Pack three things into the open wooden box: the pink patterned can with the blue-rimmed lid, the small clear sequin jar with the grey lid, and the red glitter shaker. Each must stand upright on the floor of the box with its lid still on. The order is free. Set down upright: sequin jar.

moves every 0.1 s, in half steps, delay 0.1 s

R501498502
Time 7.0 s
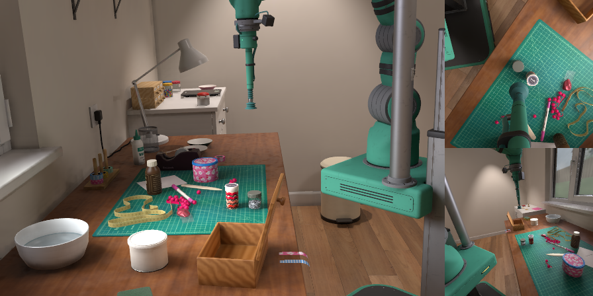C514 R518563596500600497426498433040e610474625

R497504514499504503500
R487512535497510507500
R480522557497514514500
R473528571497518521500
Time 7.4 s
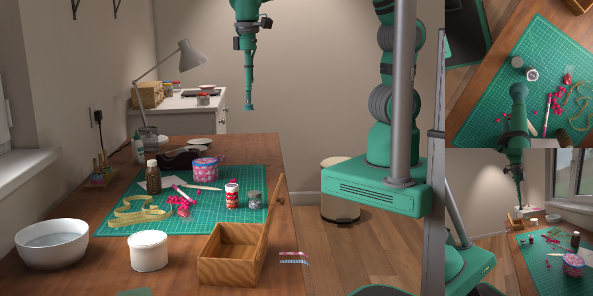C514 R517564599498600496423495436040e611474626

R470530578496520527500
R469532579498522530500
R468532582500522529500
R468534584500522529500
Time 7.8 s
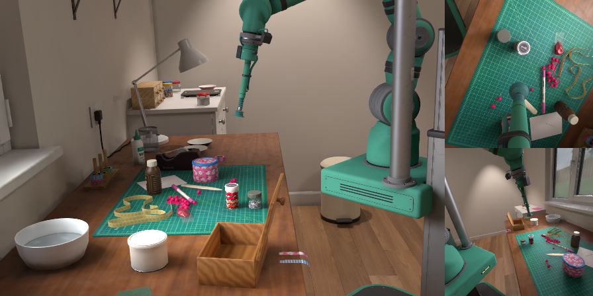C514 R509572618476597495417477450040e619474629

R465536588503522522500
R465536591505522514500
R465540591504520509500
R464540589504520507500
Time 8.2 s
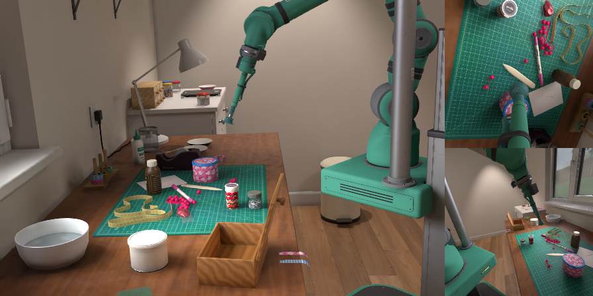C514 R501581637463593501413466464040e620476629

R465542588503520505500
R465544588502518503500
R466546586502516503500
R467548580504516502500
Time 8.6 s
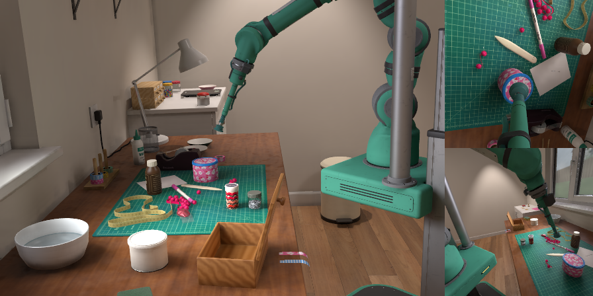C514 R493591657462592506410464476040e609478633

R475546567503514501500
R481538551501510497500
R488524532501506497500
R496510512
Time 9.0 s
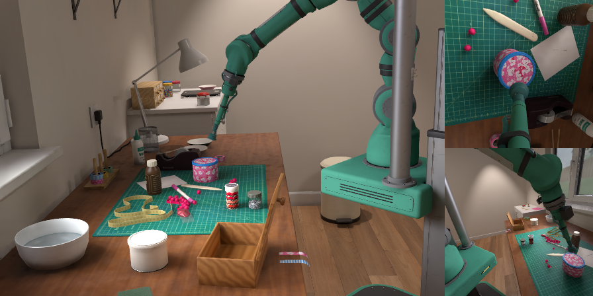C514 R488599669463593510408465483040e597482638

hold
hold
hold
hold
hold
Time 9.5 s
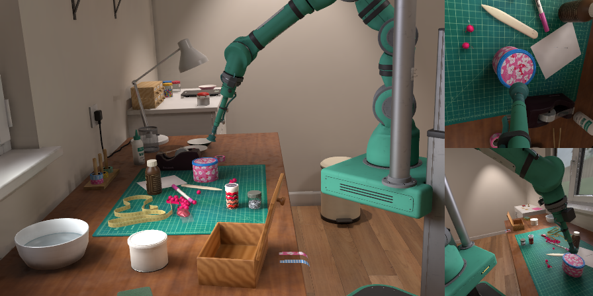C514 R487601671464593511407466484040e595483638

R503496501
hold
hold
R500500500499500496460
R489514495495500486500
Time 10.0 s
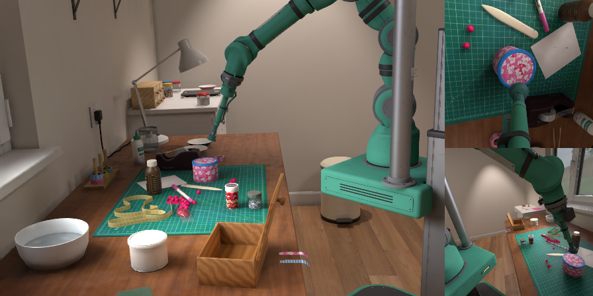C514 R487601671464593511407466484040e595483638

R477528491492500474500
R474536491490500468500
R479538490490500468500
R486540493489500469500
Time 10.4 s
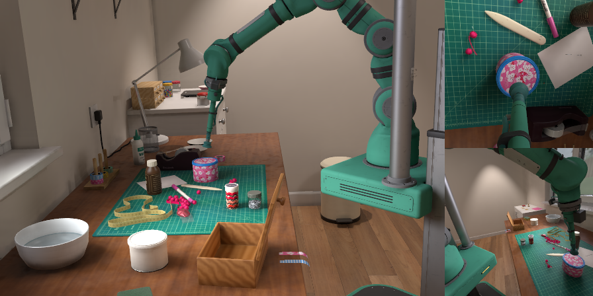C514 R483607669484598505402484486000e581488641

R492540496491500472500
R497534499494500484500
R500524500
R503516501500500500500
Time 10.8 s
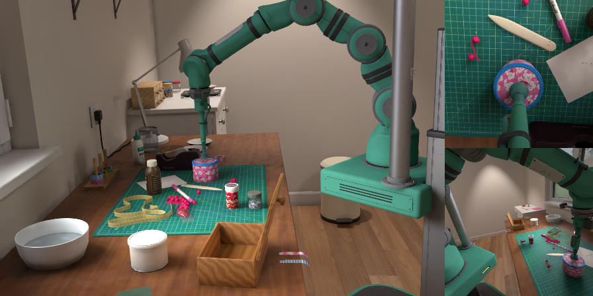C514 R481616668500600500401500486000e565498645

R503514501
R500510500
R500508500
hold
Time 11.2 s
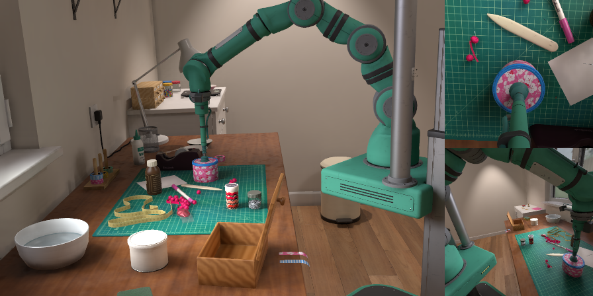C514 R481618668500600500401500486000e564499646

hold
R501488502
R500466500
R499434498501498504500
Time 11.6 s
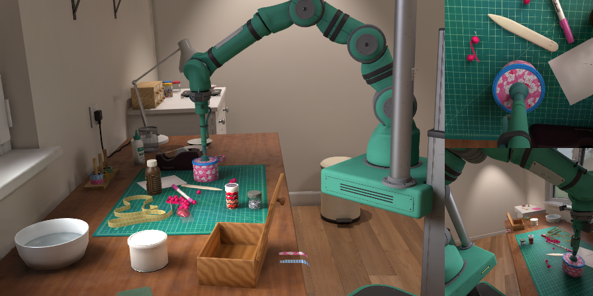C514 R481616668500600500401500486000e564499646

R501416494501498509500
R504406481504496517500
R504408463506494523500
R505420446506490527500
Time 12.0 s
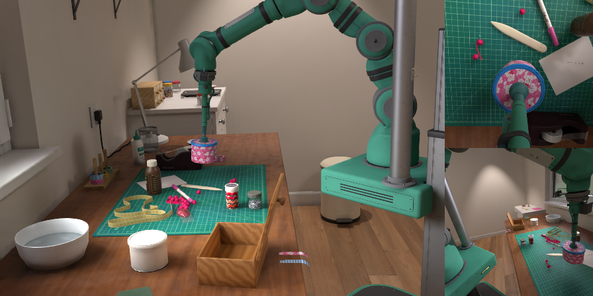C514 R481598664490599502402490483000e574490642

R507440435506486527500
R510458421503484527500
R509470410502482528500
R509484402502480521500
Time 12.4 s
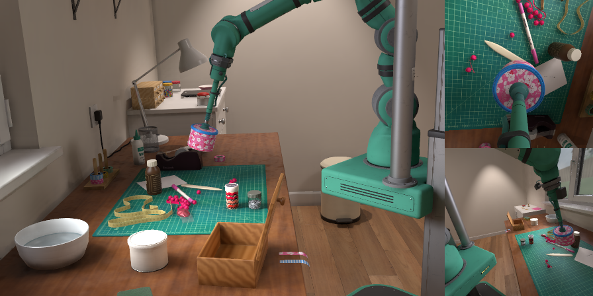C514 R484586648468595504409471472000e595481634

R511494398499478513500
R510498397497478507500
R510500397498478501500
R510500397499476498500
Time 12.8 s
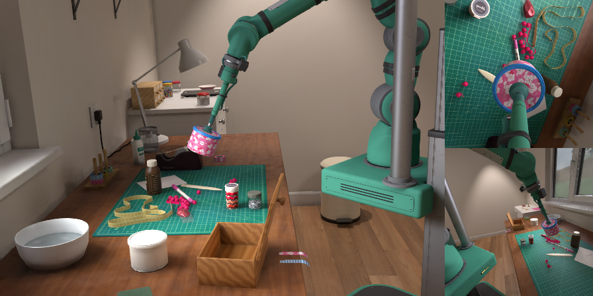C514 R487584626459591499417463458000e606478629

R509500395497476499500
R509500395497478499500
R510500397497478499500
R510500397498476501500
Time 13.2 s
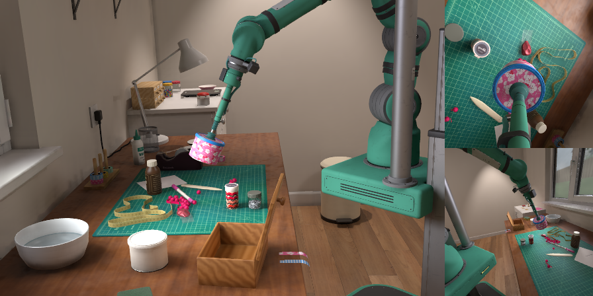C514 R489584605460591494424463446000e607478626

R512500396498476501500
R512500396497478499500
R510500397497478499500
R507500396498478501500
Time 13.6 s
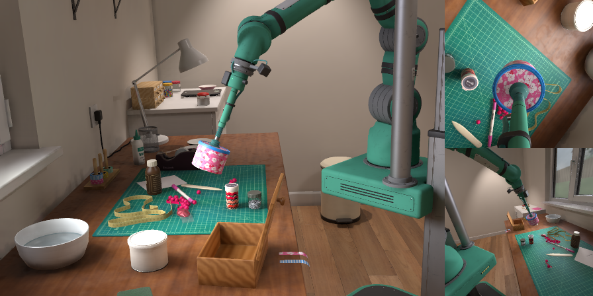C514 R492584582461591487435463434000e606479622

R510500397498478501500
R512500396498480501500
R512500396497480499500
R509500395499480496500
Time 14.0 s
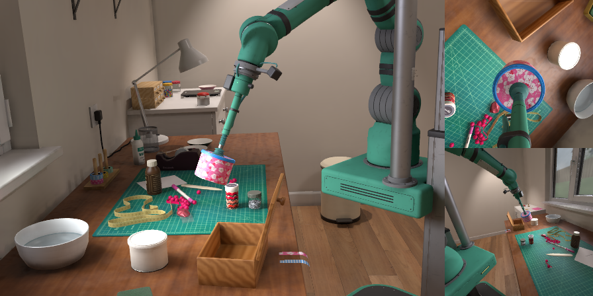C514 R495584556463591480448462423000e602480616

R507500396502482492500
R509504402507484486500
R508506412510484483500
R507506421512486482500
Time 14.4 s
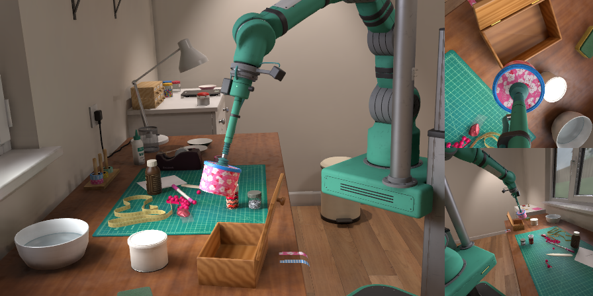C514 R498585534474595481456470415000e593484605

R506508431512488482500
R506510438512490482500
R507512440512490485500
R506516441511492488500
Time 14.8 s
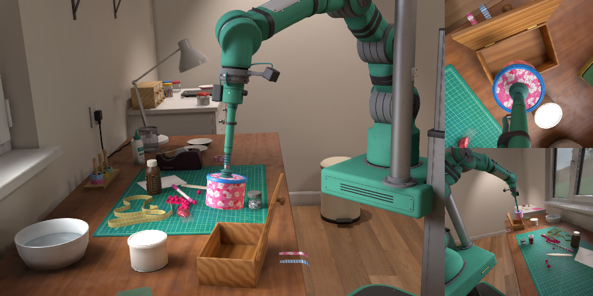C514 R500587518488599489460485409000e581493591

R504520442511492488500
R505524446511492488500
R505530451508494490500
R505532461504494492500
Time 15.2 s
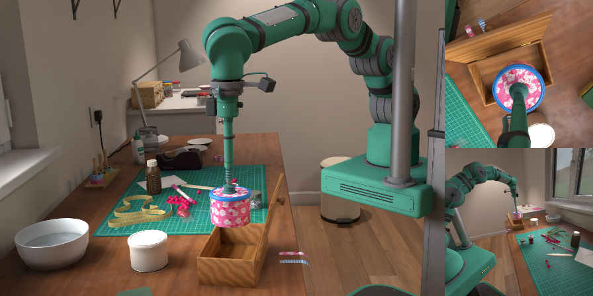C514 R501591507497600497465496406000e572507577

R503520479502496496500
R500504493
hold
hold
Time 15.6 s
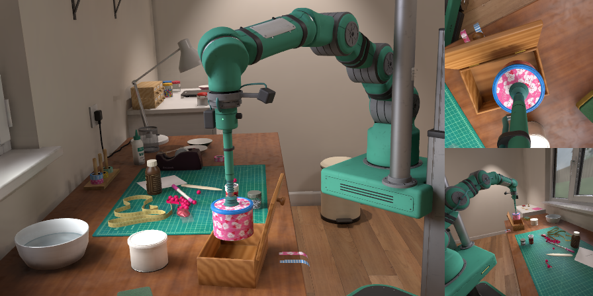C514 R502595501501600500467500406000e569515570

hold
hold
R498498504
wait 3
R497520499
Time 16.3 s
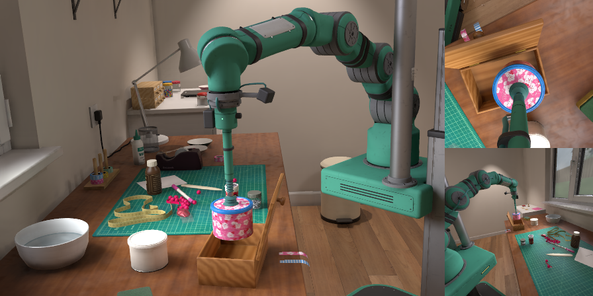C514 R502595502500600499467500406000e569515571

R493544497501500502500
R494560499
R497562499
R500560500
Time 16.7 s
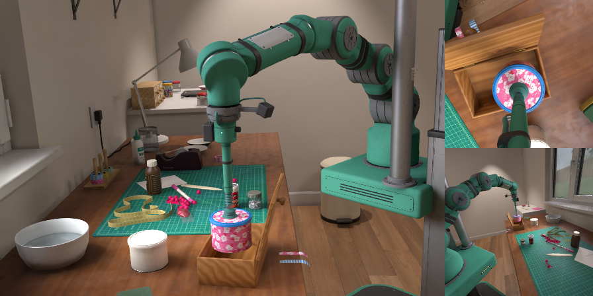C514 R501604501500600500467500406000e568518569

R500550500
R501534502
R499522503
R498512501
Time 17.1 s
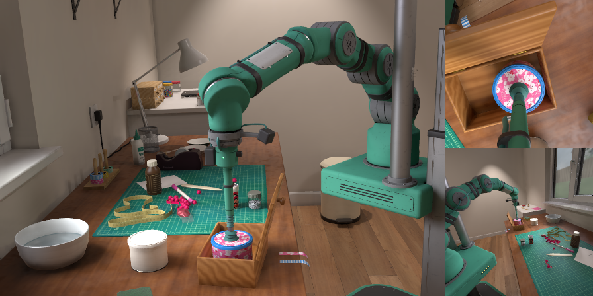C514 R501615501500600500467500406000e567520569

R500510500
hold
hold
R501500502500500500530
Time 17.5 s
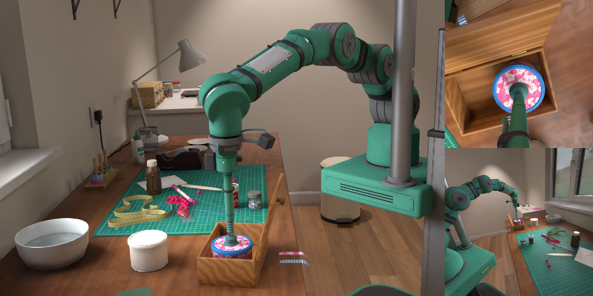C514 R501617501500600500467500406000e567521569

hold
R498496501
R498490501
R501468502
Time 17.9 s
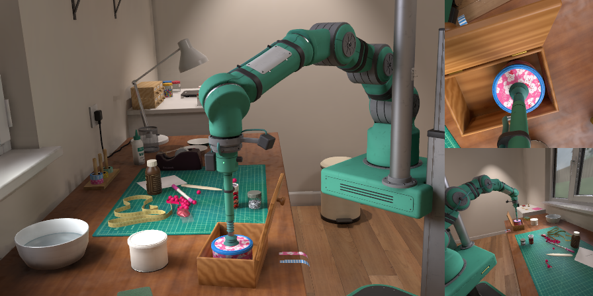C514 R501617501500600500467500406040e567521569

R502444503
R502424513495502503500
R502416528491502508500
R504428541489504512500
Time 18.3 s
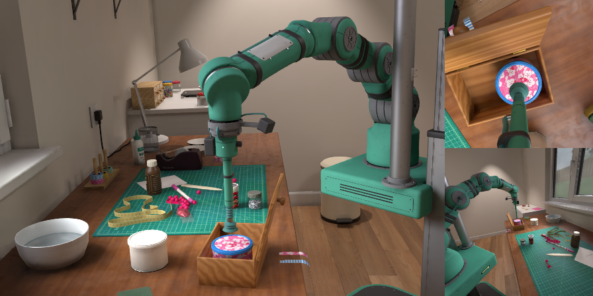C514 R501607502499600499467498406040e569515571

R505454550489506512500
R502468554489506512500
R502472557487506513500
R505480562487508513500
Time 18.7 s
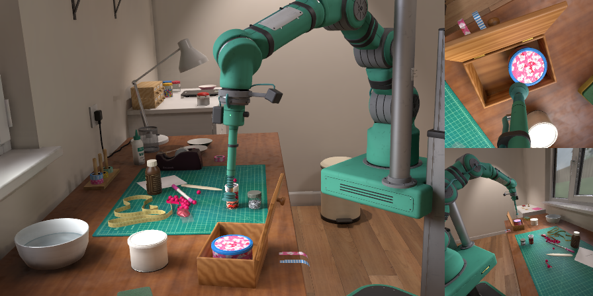C514 R501596510490599491464488407040e578499584

R506486563488508515500
R506490566487508516500
R504492574487510516500
R504494584487512516500
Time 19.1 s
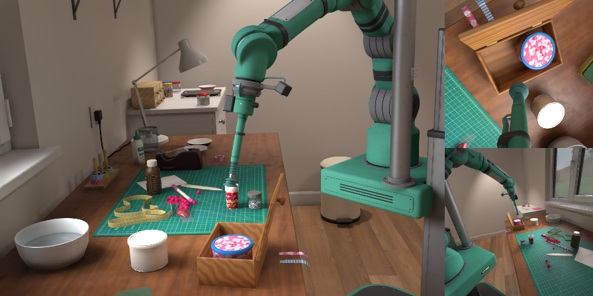C514 R502593525476595480461472412040e590488599

R507496592492514513500
R509498603497514507500
R508498608500516500500
R506498609502518499500
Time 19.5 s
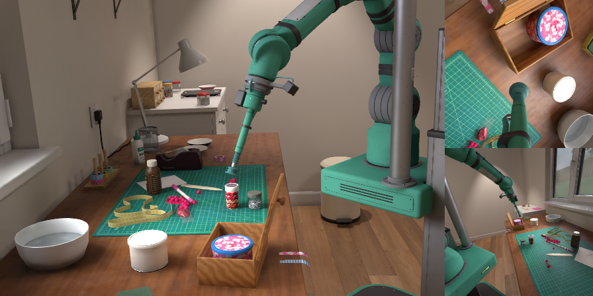C514 R503592546465591476456462419040e602482613

R506500609503520498500
R506500609503520498500
R508502608503520498500
R508506608503522498500
